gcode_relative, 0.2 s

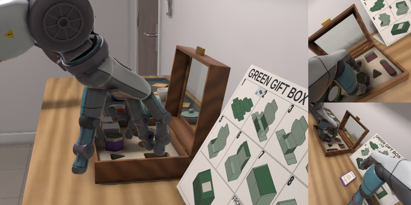R 648 -565 164, 0 0 -100, 85 53 0, 119, tips 21 -14 152, 30 130 154, 6 130 155. L 675 -181 68, 1 -1 -100, -100 -1 -1, 30, tips 21 -23 153, 22 -93 155, 8 -54 92. Base. Camera 582 -1235 423, 17 95 -26, 98 -17 1

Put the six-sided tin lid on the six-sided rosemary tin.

T2 G91 G1 X1.0 Y4.7 Z30.4 A0.0 B0.0 C0.0 S29.5
